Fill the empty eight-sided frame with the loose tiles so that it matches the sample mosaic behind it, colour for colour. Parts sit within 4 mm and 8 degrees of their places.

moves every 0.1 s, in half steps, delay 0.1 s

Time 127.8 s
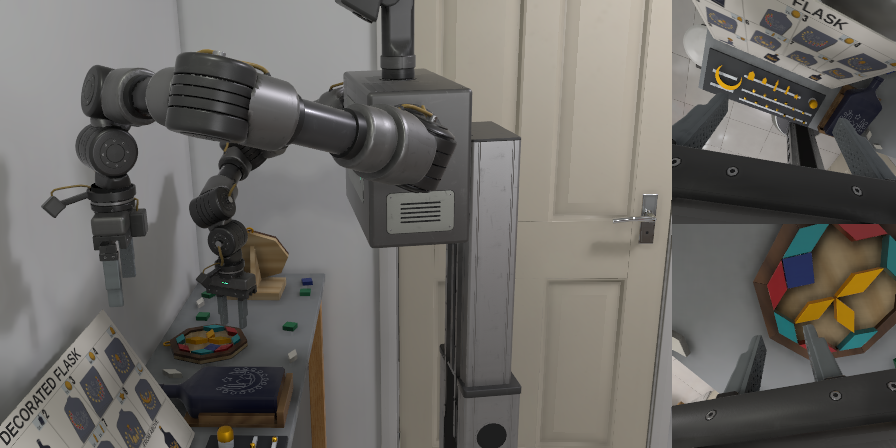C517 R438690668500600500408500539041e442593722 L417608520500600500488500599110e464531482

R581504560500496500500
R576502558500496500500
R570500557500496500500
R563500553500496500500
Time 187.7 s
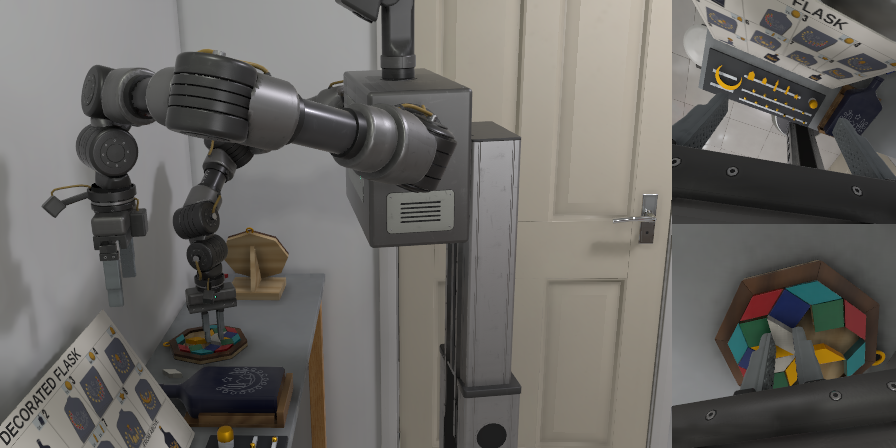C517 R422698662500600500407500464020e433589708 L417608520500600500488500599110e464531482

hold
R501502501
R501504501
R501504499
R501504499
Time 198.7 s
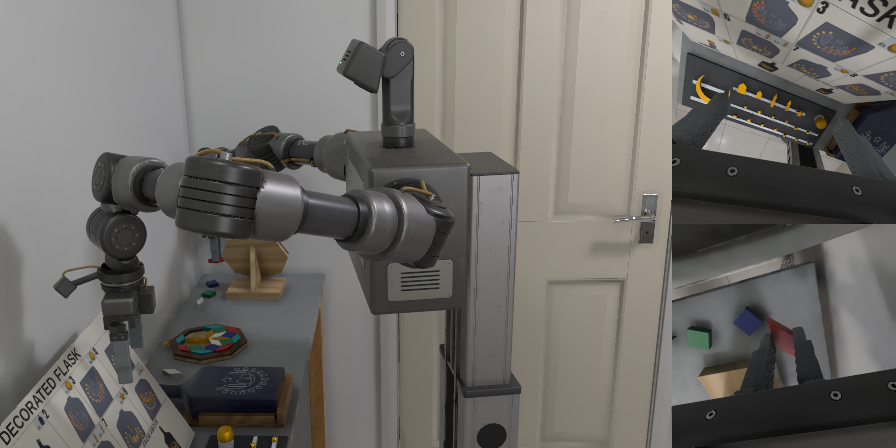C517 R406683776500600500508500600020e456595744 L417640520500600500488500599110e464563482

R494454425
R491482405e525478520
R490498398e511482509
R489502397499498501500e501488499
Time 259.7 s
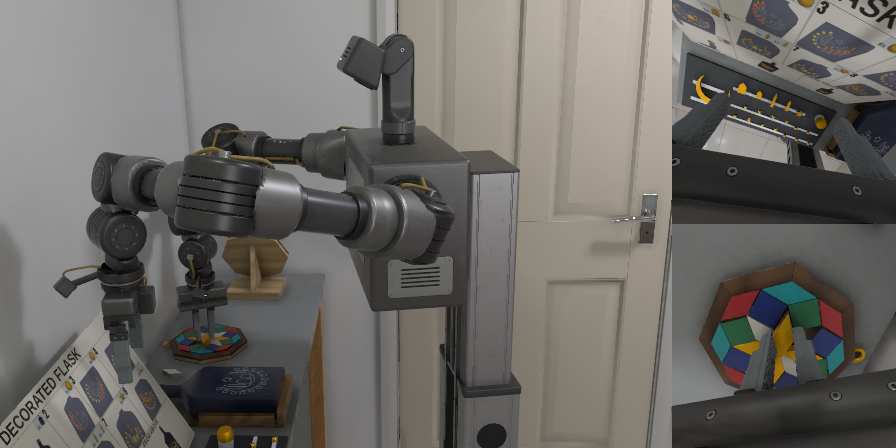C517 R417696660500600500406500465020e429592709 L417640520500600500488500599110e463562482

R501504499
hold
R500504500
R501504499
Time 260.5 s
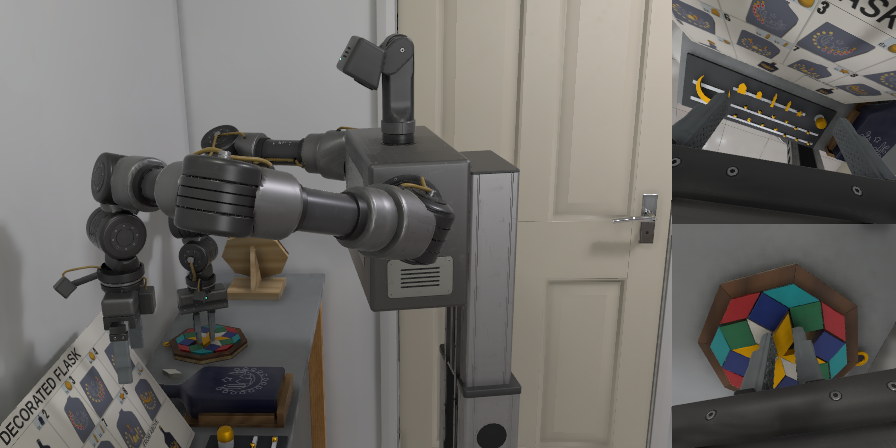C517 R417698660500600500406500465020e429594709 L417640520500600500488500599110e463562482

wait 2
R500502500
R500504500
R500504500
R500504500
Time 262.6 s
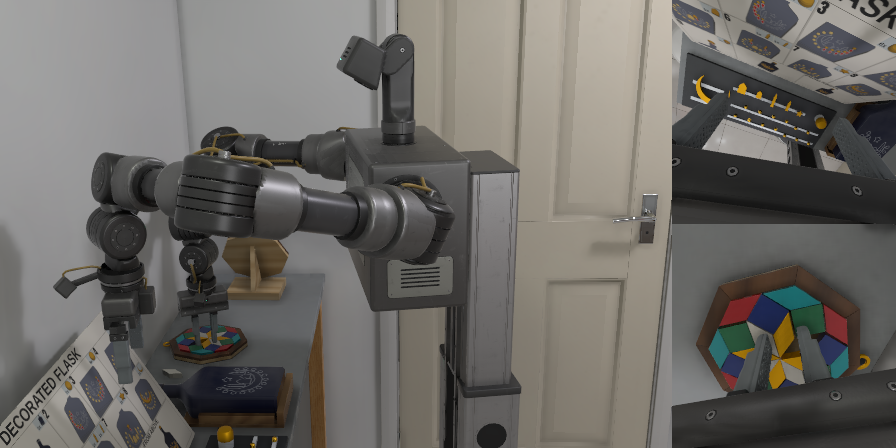C517 R417699660500600500407500464027e429594709 L417640520500600500488500599110e463562482

hold
hold
R500492500500500500506
R501480499
R497466491500496500500
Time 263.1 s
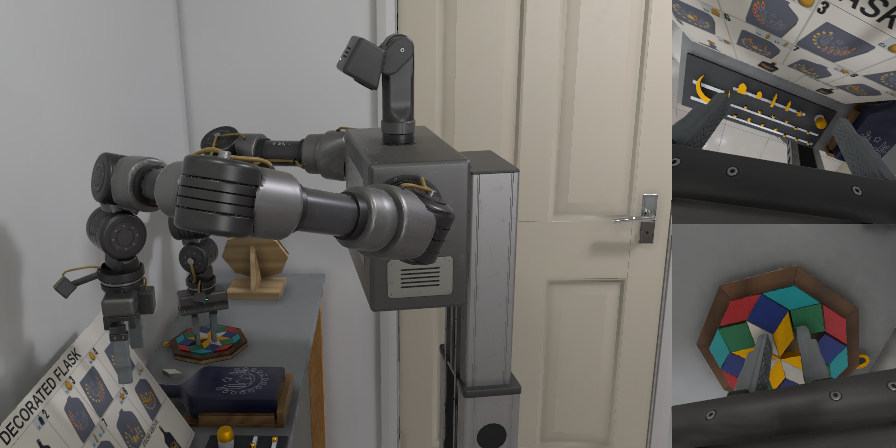C517 R417697660499600500406499465033e429593709 L417640520500600500488500599110e463562482

R492458480500492500500
R478466454500482500500
R467484432501472499500
R464494420501468499500
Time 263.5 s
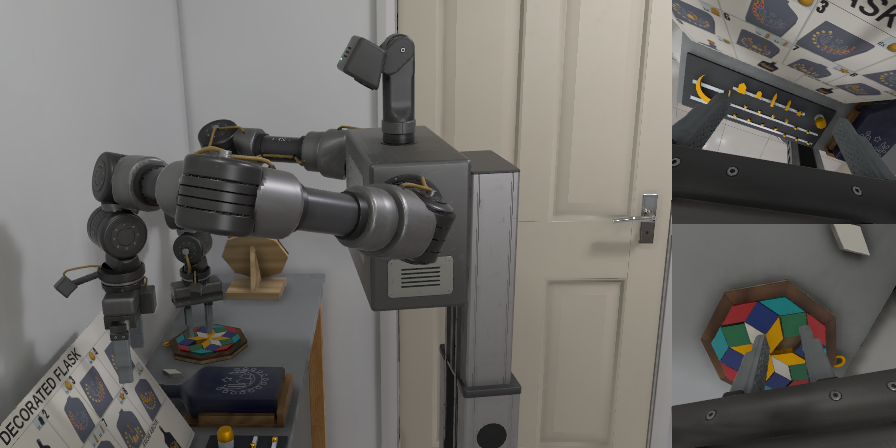C517 R413691651500600500412500453033e426589701 L418640520500600500488500599110e463562482

R466500422500468500500e477494419
R467500429499470501500
R470502437499474501500
R477512447500480500500
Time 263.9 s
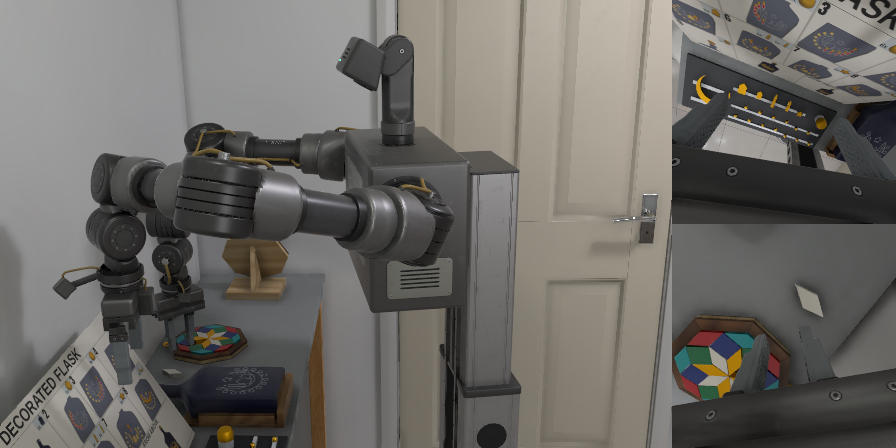C517 R406691636500600500424500435033e422589685 L417640520500600500488500599110e463562482

R482526459500484500500
R488536476500490500500
R494540491
R499534499
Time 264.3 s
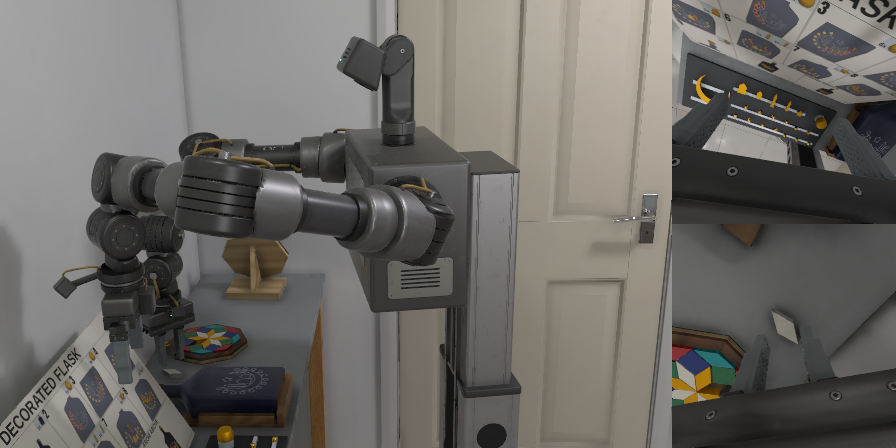C517 R404697630501600500429501430033e421594678 L417640520500600500488500599110e463562482

R500528500
R500518500
R500512500
hold
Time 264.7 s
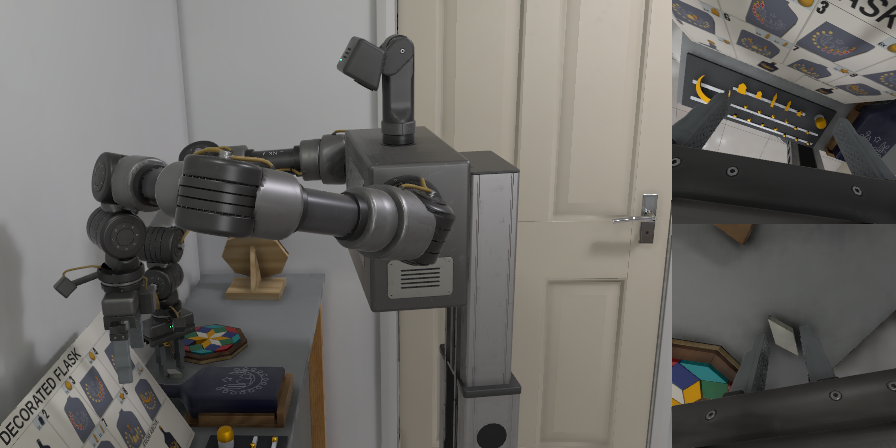C517 R403702630500600500429500430033e421597677 L417640520500600500488500599110e463562482

hold
hold
R500500500499498501482
hold
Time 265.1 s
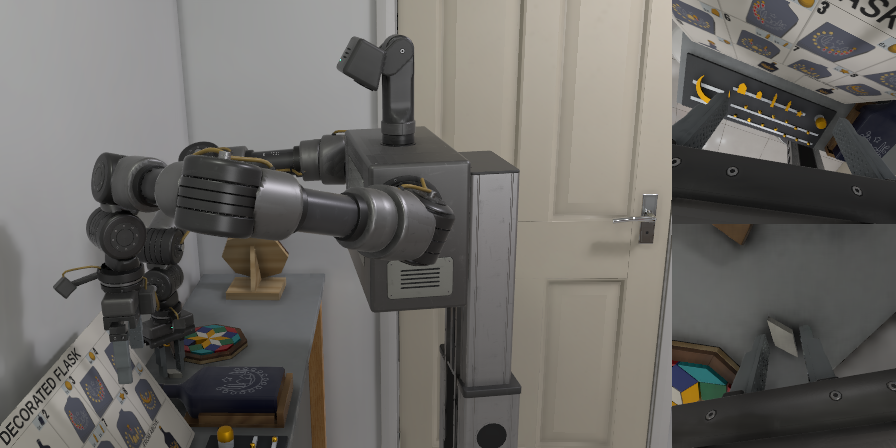C517 R403702630500600500429500429032e421597677 L417640520500600500488500599110e463562482

R501500501500500500500
hold
hold
hold
R500490500
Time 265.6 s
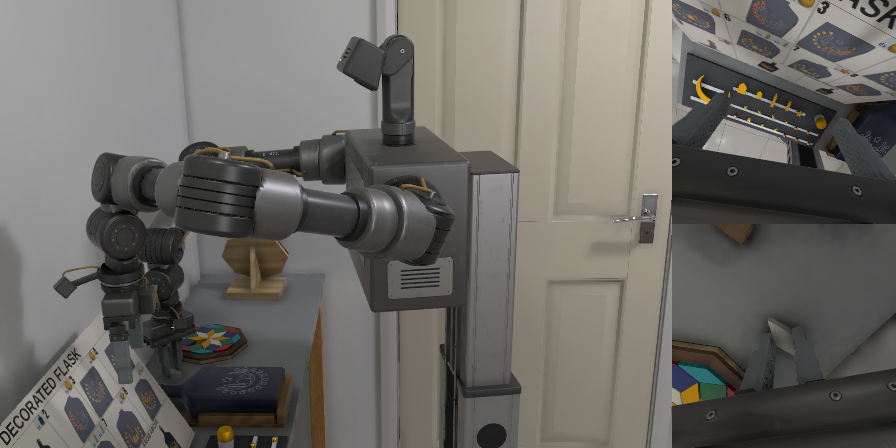C517 R403702630500600500429500429020e421597677 L417640520500600500488500599110e463562482

R500480500
R500464503
R503454506500498500500
R507452516500486500500e503454517
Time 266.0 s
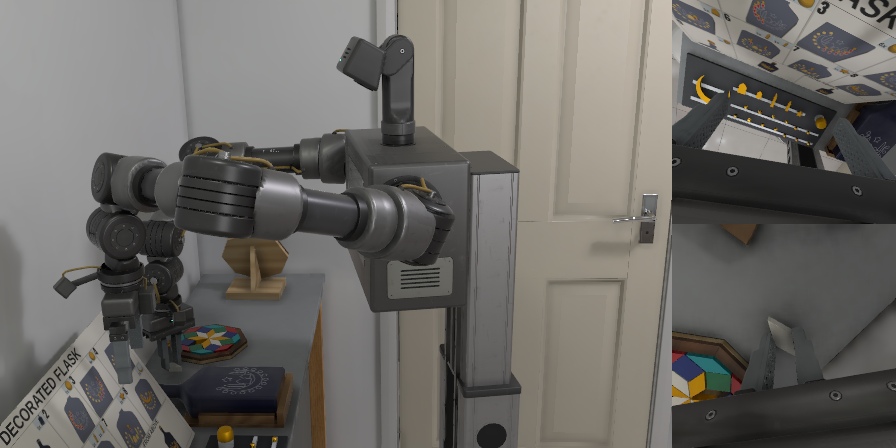C517 R403695630499600500430499429020e421593679 L417640520500600500488500599110e463562482

R512462527501476499500e504462524
R515480536501468499500e505476531
R518494538500464500500e505482534
R516498540500464500500e507488535
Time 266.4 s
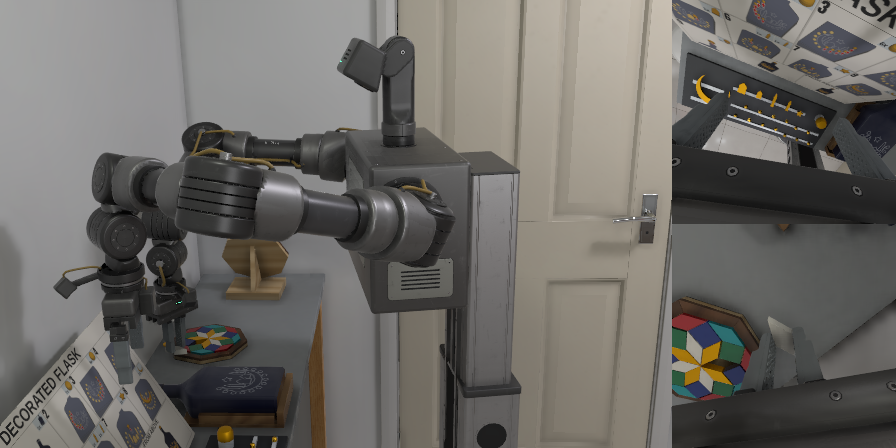C517 R407690637500600500447500415020e422586685 L417640520500600500488500599110e463562482

R514498540500464500500e507490535
R516500543500464500500e509490538
R515496538500464500500
R515502536501466499500e508502534
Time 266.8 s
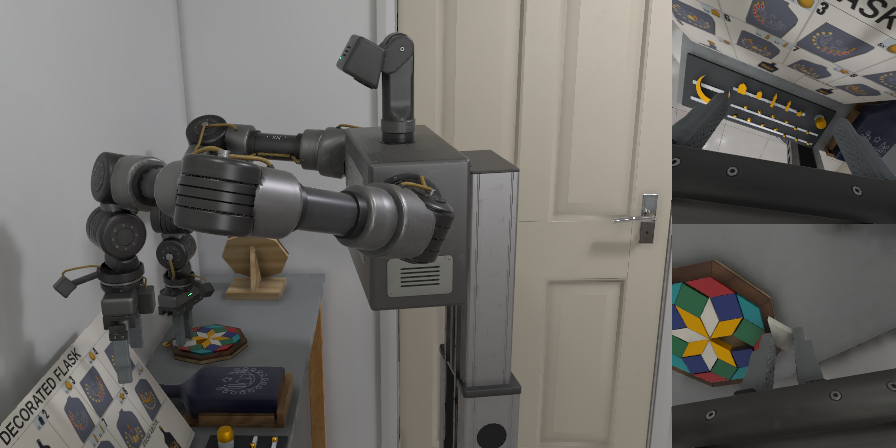C517 R410690646500600500470500404020e424584693 L417640520500600500488500599110e463562482

R509496533500468500500e509508538
R508500528500470500500e509508535
R507502527500470500500e508500526
R504500524500470500500
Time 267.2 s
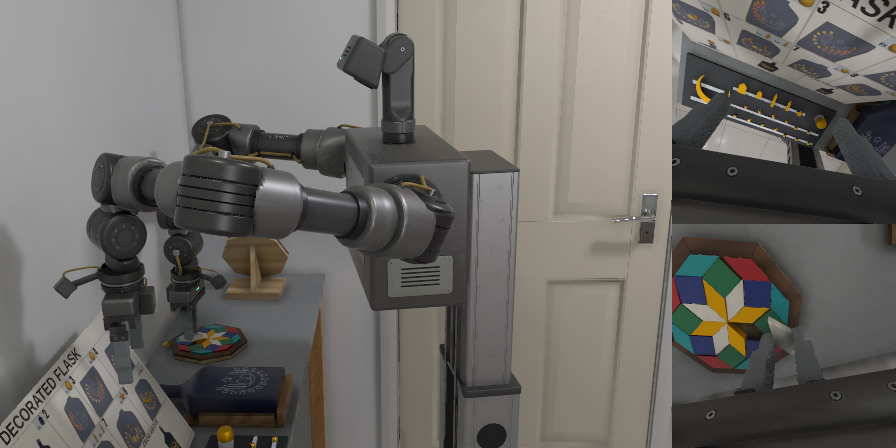C517 R412690652500600500493500400020e426585700 L417640520500600500488500599110e463562482

R501498521500474500500
R503500520500476500500e507504521
R503498520500476500500e510514527
R503498520500478500500e510514524
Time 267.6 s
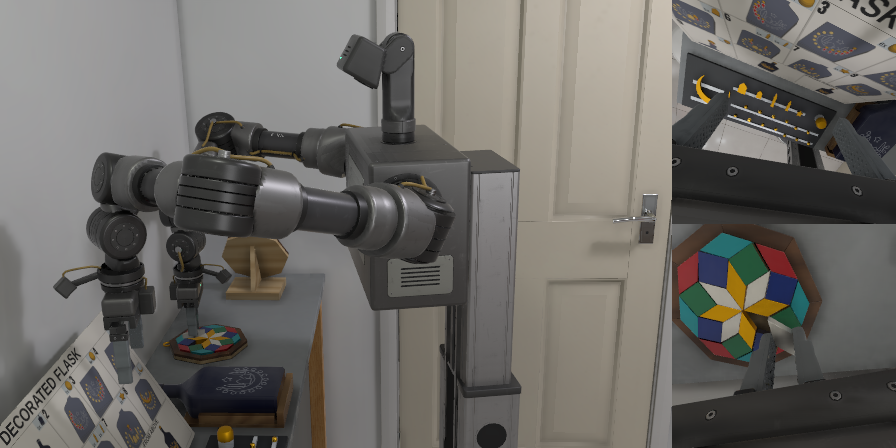C517 R412690656499600500512500401020e428585704 L417640520500600500488500599110e463562482

R503500520501480499500e507504518
R501498516500480500500e504494510
R503500514500482500500
R501500513500484500500
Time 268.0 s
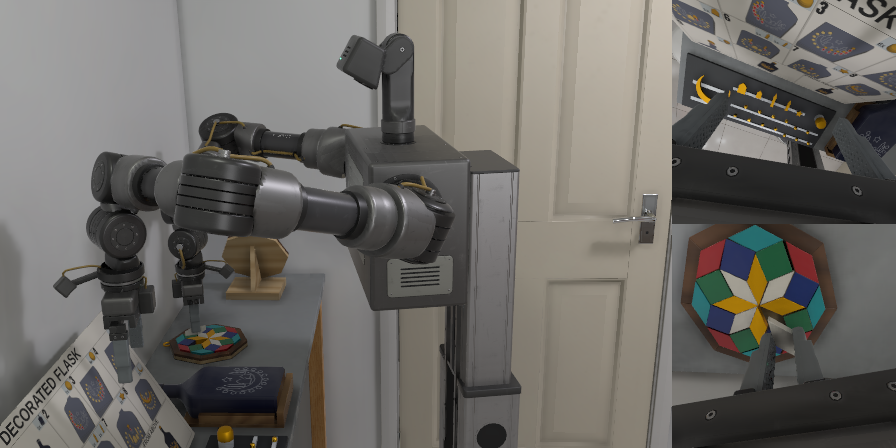C517 R412690660500600500526500404020e429585707 L417640520500600500488500599110e463562482

R501502513500486500500
R501508510500488500500
R501516507500490500500
R501522504
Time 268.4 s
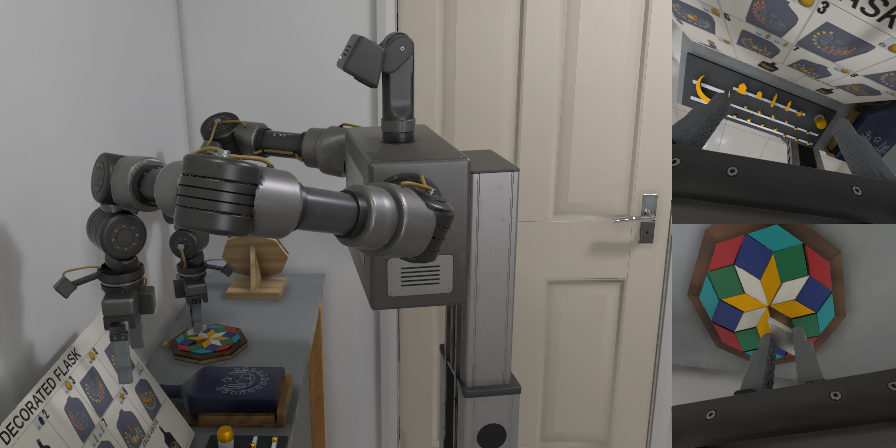C517 R413691662500600500535500406020e429586709 L417640520500600500488500599110e463562482

R499522501
R499520499
R501516499
R501510499
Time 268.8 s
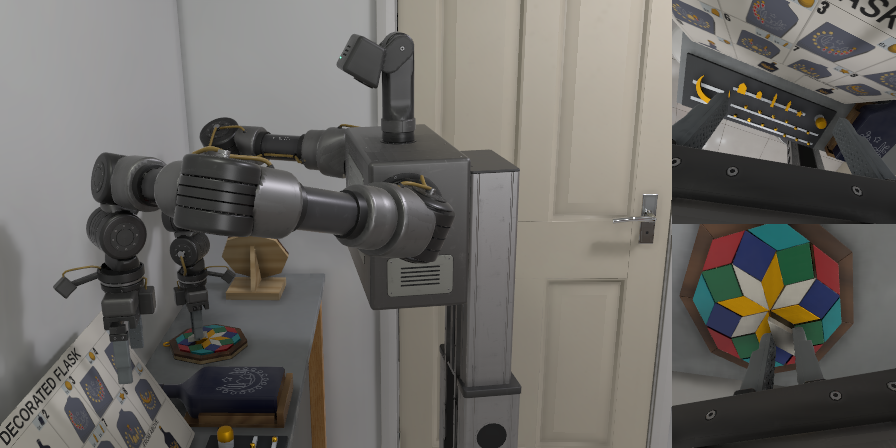C517 R413696662500600500536500407020e429589708 L417640520500600500488500599110e463562482

R500504500e501510504
R500502500e501510507
hold
hold
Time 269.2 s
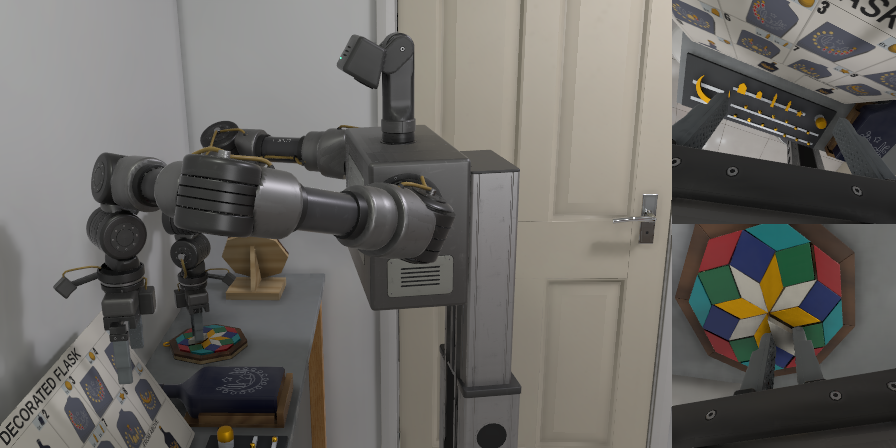C517 R413696662500600500536500407020e429591709 L417640520500600500488500599110e463562482

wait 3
R500502500500498500500
R500504500
R501504501
R501504501
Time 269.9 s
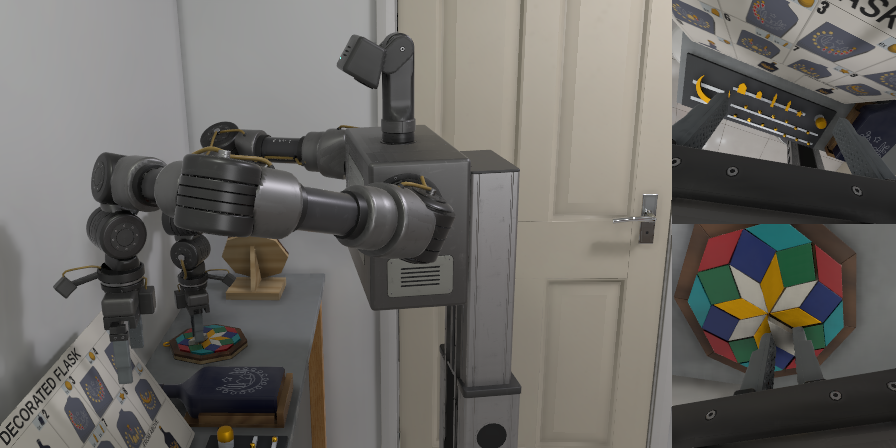C517 R413697662500600500537500407020e429592709 L417640520500600500488500599110e463562482

R501504501
R500504500
hold
hold
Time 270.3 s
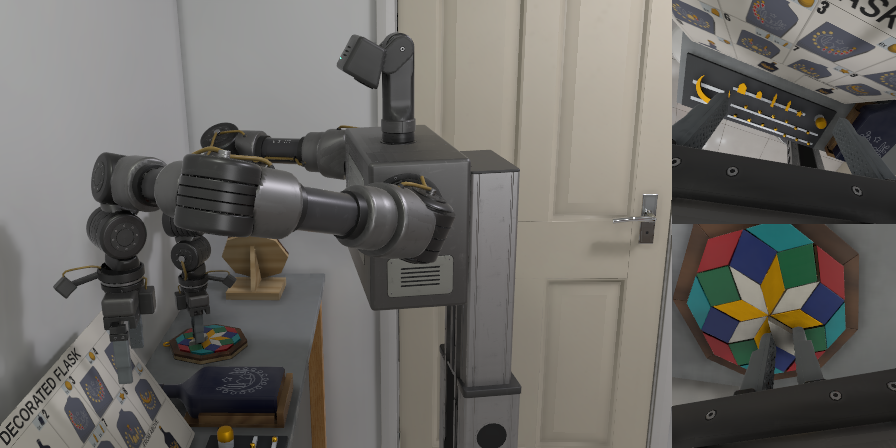C517 R413698662500600500537500407020e429592709 L417640520500600500488500599110e463562482

hold
R501502499
hold
R500502500
R499502499
hold
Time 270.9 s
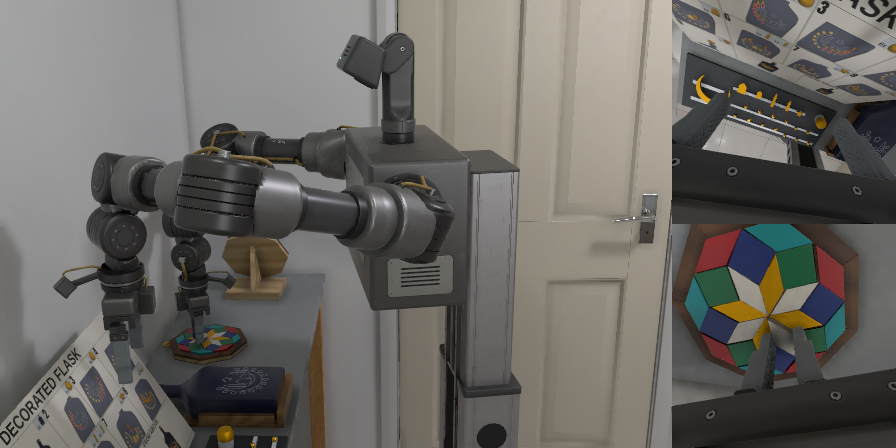C517 R413698662500600500537500407020e429593708 L417640520500600500488500599110e463562482

hold
hold
R501500501500500500514
R501500501500500500507
hold
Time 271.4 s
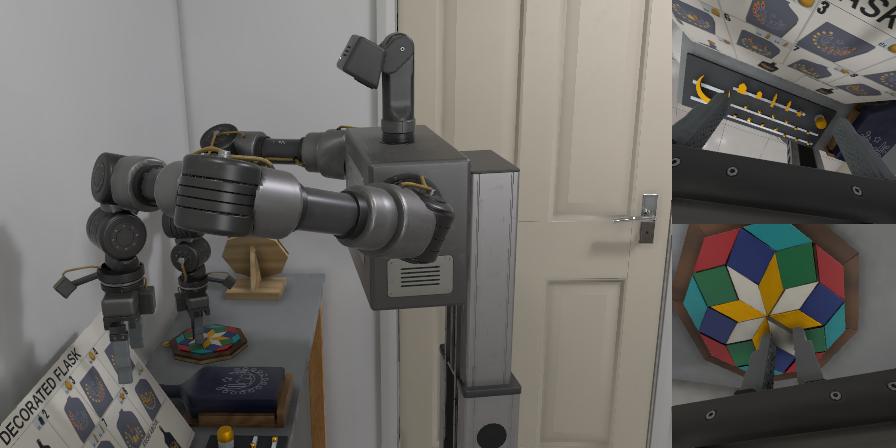C517 R413699662500600500537500407027e429593708 L417640520500600500488500599110e463562482

hold
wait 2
R500494500500500500540
R500484500500500500540
R499470501500500500540
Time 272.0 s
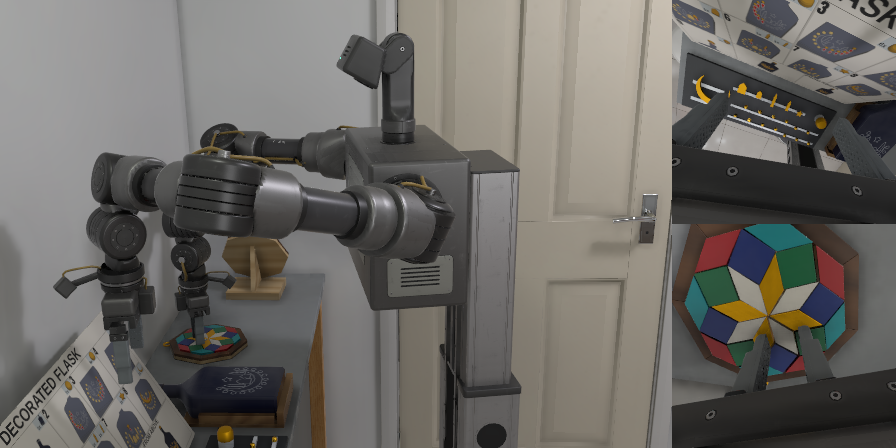C517 R413697662500600500537500407045e429592709 L417640520500600500488500599110e463562482

R499456501500500500540
R501438501500500500540
R504424501
R504418501
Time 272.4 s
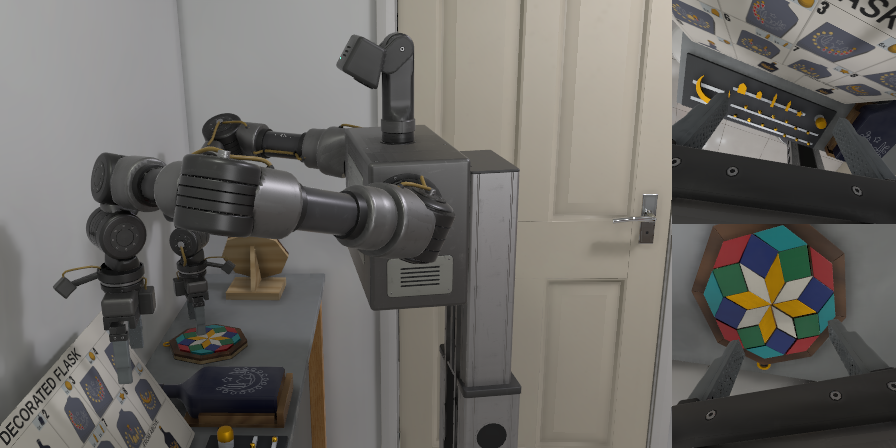C517 R413685662500600500537500407100e431584711 L417640520500600500488500599110e463562482

R503416500
R501422501e514442506
R501430501
R504442501
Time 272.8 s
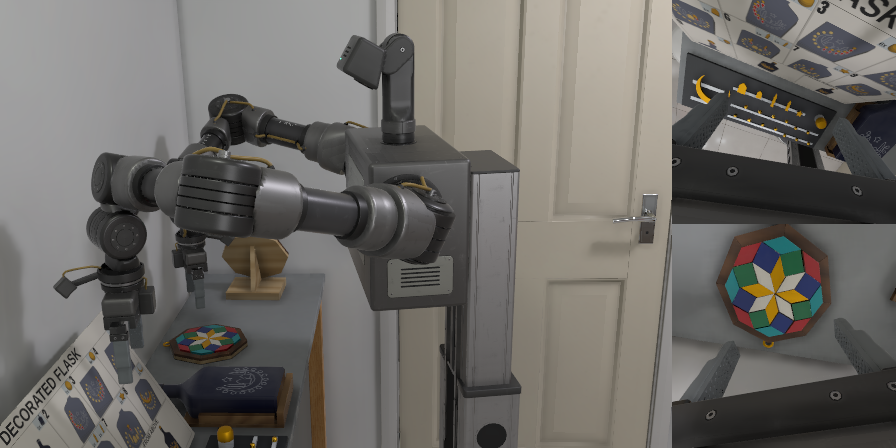C517 R413669662500600500537500407100e434572713 L417640520500600500488500599110e463562482

R506448500
R504460499
R504468499
R501480499
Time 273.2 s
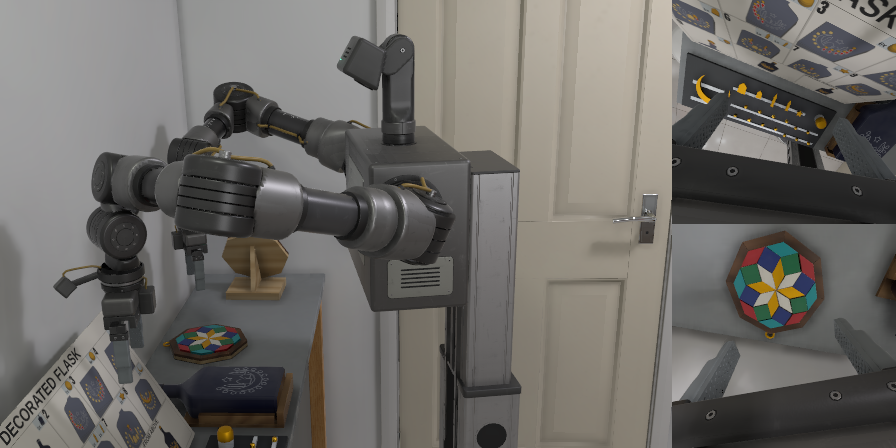C517 R414660662500600500537500407100e436567714 L417640520500600500488500599110e463562482

R500488500
R500494500
hold
hold
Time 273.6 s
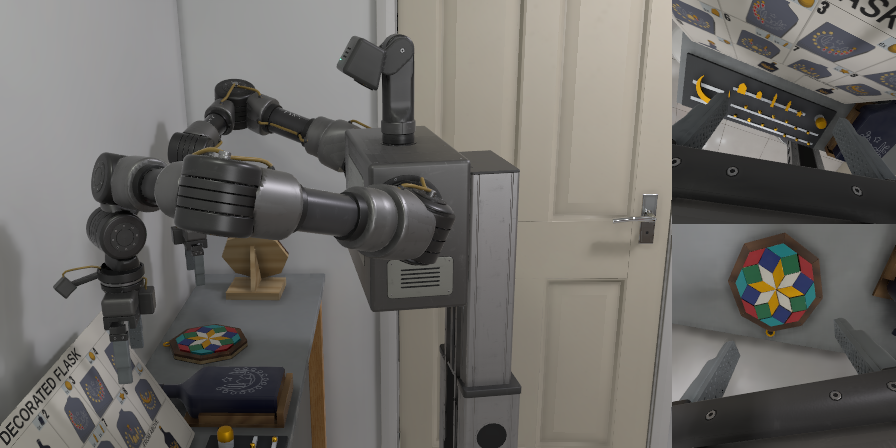C517 R414658662500600500537500407100e436566715 L417640520500600500488500599110e463562482

hold
hold
hold
hold
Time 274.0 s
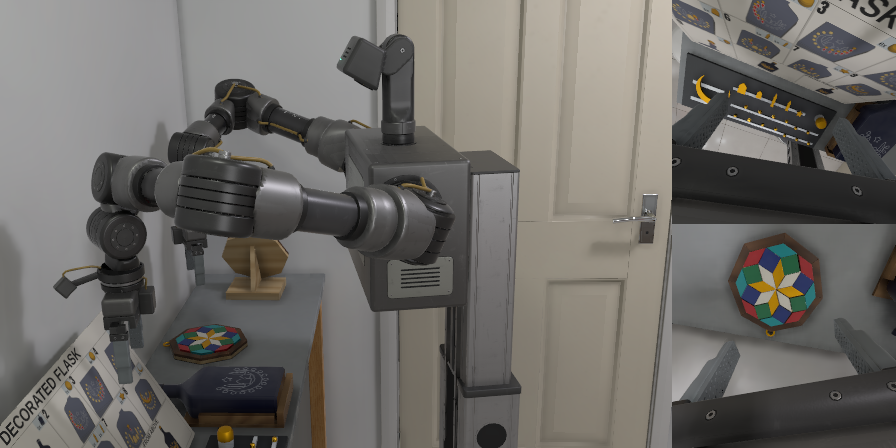C517 R414658662500600500537500407100e436566714 L417640520500600500488500599110e463562482

hold
hold
hold
hold
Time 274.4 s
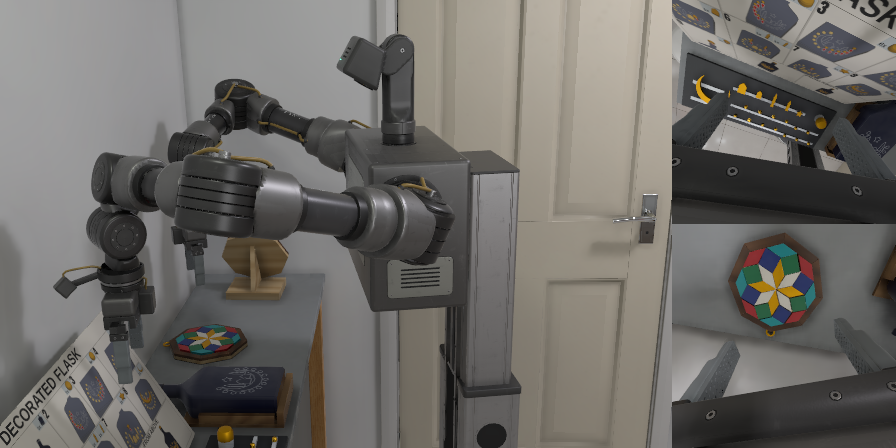C517 R414658662500600500537500407100e436566714 L417640520500600500488500599110e463562482

done
